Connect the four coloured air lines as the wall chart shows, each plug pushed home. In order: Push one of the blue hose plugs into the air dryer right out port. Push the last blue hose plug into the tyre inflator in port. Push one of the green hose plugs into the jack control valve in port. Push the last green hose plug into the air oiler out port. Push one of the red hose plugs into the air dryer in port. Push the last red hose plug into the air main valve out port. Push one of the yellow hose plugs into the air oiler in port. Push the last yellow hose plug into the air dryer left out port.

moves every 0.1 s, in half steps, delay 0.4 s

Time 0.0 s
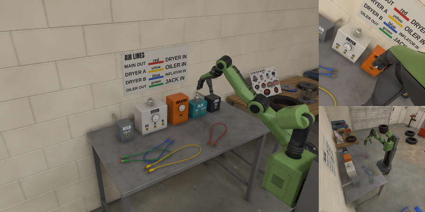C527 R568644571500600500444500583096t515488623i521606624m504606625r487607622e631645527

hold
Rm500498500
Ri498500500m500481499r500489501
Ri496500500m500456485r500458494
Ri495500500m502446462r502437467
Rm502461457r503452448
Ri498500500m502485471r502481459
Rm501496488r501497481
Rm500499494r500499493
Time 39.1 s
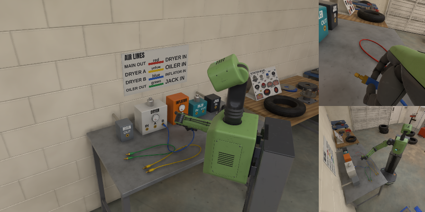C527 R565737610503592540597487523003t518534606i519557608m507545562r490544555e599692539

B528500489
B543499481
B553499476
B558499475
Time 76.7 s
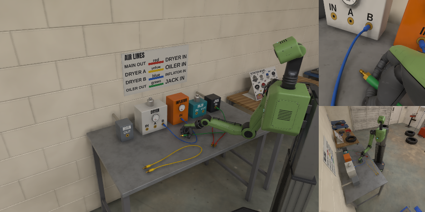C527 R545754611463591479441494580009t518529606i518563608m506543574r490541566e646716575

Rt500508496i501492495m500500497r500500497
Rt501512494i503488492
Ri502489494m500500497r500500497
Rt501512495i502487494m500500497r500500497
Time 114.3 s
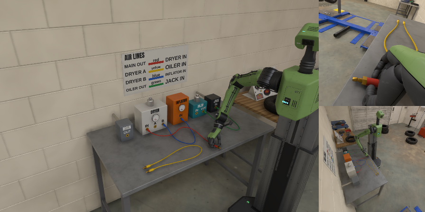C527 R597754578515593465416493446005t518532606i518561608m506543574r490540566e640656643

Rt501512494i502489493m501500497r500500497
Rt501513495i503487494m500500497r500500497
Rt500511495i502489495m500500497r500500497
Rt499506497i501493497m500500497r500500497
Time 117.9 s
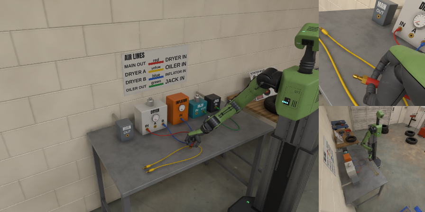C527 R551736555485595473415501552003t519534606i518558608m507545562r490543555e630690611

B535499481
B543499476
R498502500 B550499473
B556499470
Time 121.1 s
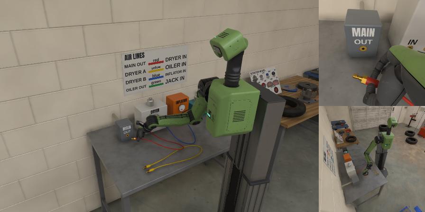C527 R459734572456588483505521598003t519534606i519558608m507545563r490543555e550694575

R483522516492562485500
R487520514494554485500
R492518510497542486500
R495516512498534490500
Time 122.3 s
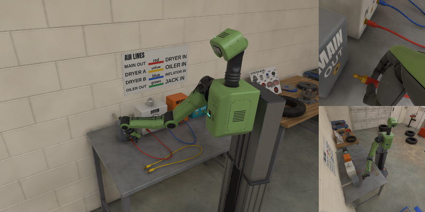C527 R450745581466593512585525546003t519534606i518558609m507545562r490543555e517687558

hold
R500498500
hold
hold
hold
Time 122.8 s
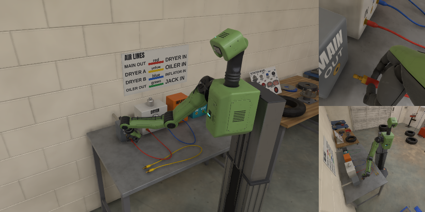C527 R450744582466593512585525546003t519534606i518558609m507545563r490543555e517687558

R493500512
R487500524500500498500
R484500527
R483500525
R486500520
R489498515500500500500
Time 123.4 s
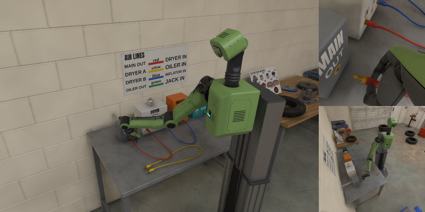C527 R449744584467594511585525546003t519534606i518558609m507545563r490543555e515685559

R491498513
R493500514500500502500
R496500509
hold
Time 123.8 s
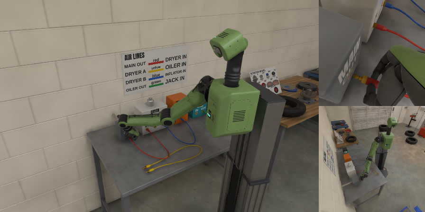C527 R446745588467594511585525546003t519534606i518558609m507545563r490543555e512682559

Rt502511494i503489493
Rt502513493i503487492
R497500503t502516491i502484490
R490498509500500502500t502518489i501482489
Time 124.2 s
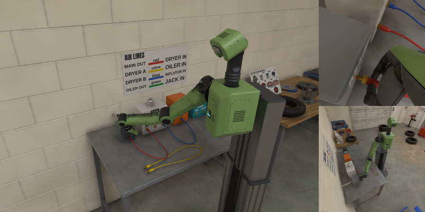C527 R445745590466593511585526546003t518534606i518558609m507545563r490543555e511681560

R485496516501500504500t503520488i502481488
R484494520501500506500
R485496522501500506500
R483494525i504482488
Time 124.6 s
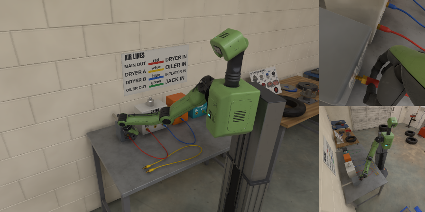C527 R445745590466593511585526546002t518534606i520558608m507545563r490543555e510680560

R480494528499500504500
R483498523
R490500517t504518490i504480487
R496500507500500500500
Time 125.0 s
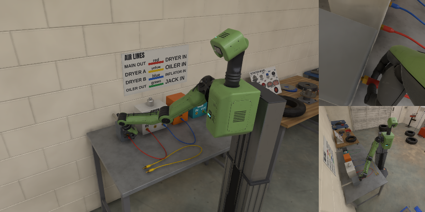C527 R443744593463592511584528546002t516535606i518558608m507545563r490543555e509679561

R500500500
R503502495
R504502493500500498500
hold
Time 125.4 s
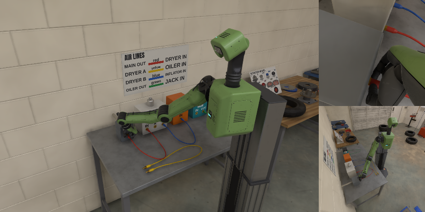C527 R442744594462592511584529546002t515535606i518558609m507545563r490543555e508678561

Rt503517490i503483489
Rt503519488i503481487
hold
Rt502515492i502485491
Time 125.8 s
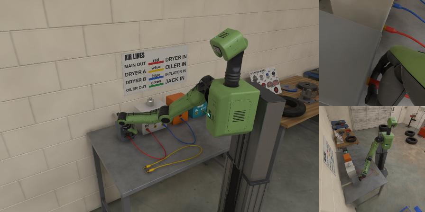C527 R443744594463592512584528546002t517534606i519557608m507545563r490543555e509679561

Rt500505497i500494497
Rt500499500i499500500
Rt500498500i500502500
Rt500496501i500503499
Rt500495501i500503499
R502500500t499491500i498510499m500499505r500498504
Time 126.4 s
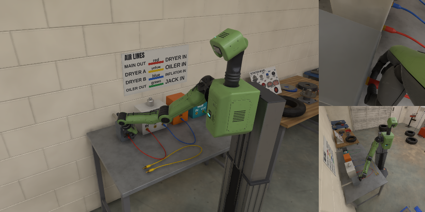C527 R443744593463592511584528546003t517534606i519558609m507545563r490543555e509679561

Rt500495500i499508500m500498507r500497506
Ri499505500m500498507r500497507
Rm500500506r500499506
R500498498t500501500i499499500m500500504r500500504
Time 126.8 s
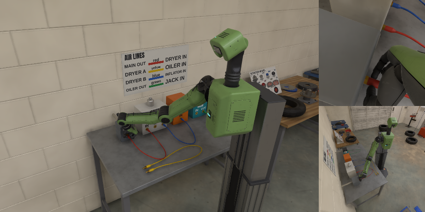C527 R443745593463592511584528546010t517529607i519562608m507545563r490543555e509679560

R505492497502500500500m500500503r500501503
R511484493
R517476485503496497500r500500501
R519470477503488495500
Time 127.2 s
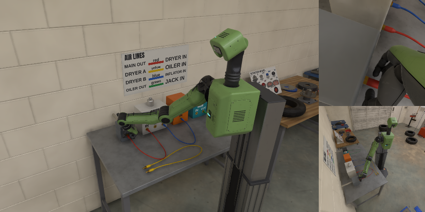C527 R443745593463592511584528546016t517525607i517569608m507544573r490540564e510679561

R518474471502472501500
R513478468504456509500
R514482464506442515500
R518482458509434518500
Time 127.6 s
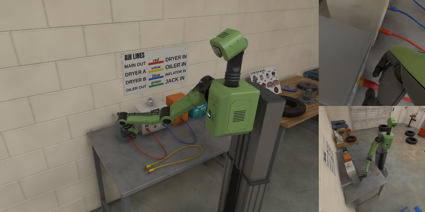C527 R446741591464593512584526548015t517526607i517568608m507543574r490540566e514683562

R525484453509428518500
R530486447510426516500
R533490440511424512500
R534492436513424509500
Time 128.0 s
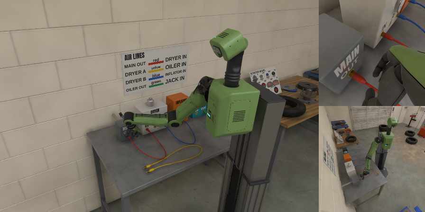C527 R448736583455589502560528575015t517526607i517568608m507543574r490540566e531691567

R539494433512426507500
R544500427514426505500
R549506422516424504500
R551512415516424504500
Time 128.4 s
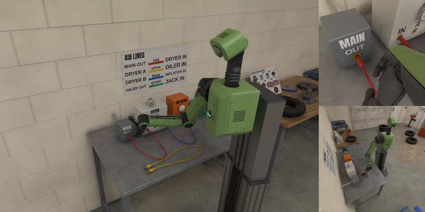C527 R455733571451585483509525596015t517526607i517568608m507543574r490540566e550694574

R557520407516424506500
R561528405515426509500
R562536408513436509500
R560544417512448507500
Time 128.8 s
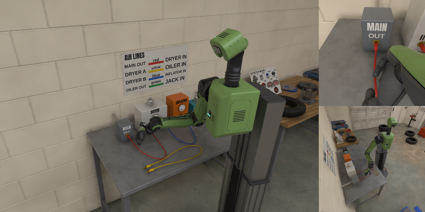C527 R465733555462586467456514589015t517526607i517568608m507543574r490540566e566695576

R546546435507464504500
R530542455504480501500
R515526478
R506510492500498498500
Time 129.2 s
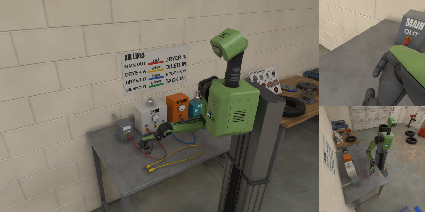C527 R479740534476589461415501553015t517526607i517568608m507543574r490540566e581698568

hold
hold
hold
hold
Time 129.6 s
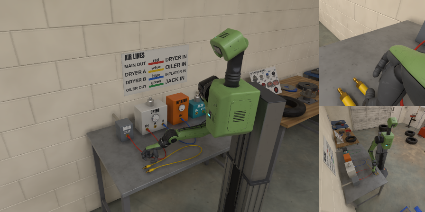C527 R483746529480590461411499545015t517526607i517568608m507543574r490540566e585699562

hold
R500502498
hold
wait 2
R495514495500498502500
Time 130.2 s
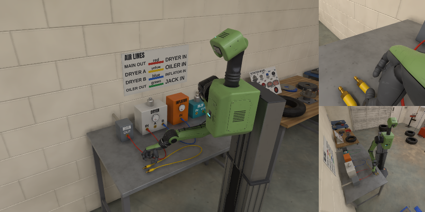C527 R483746529480590461411500546015t517526607i517568608m507543574r490540566e585700562

R489530490499496504500
R489534490
R494530493500500498500
R497522497499502496500
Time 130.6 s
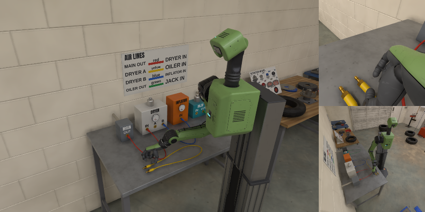C527 R483748528480590461410499544015t517526607i517568608m507543574r490540566e585700561

R500514498
R500506500
hold
hold
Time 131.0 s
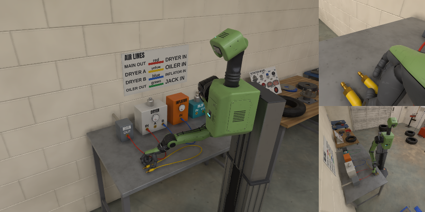C527 R481754526480589460410500545015t517526607i517568608m507543574r490540566e584702557

hold
Rt501505500i501495500
hold
Ri501495500
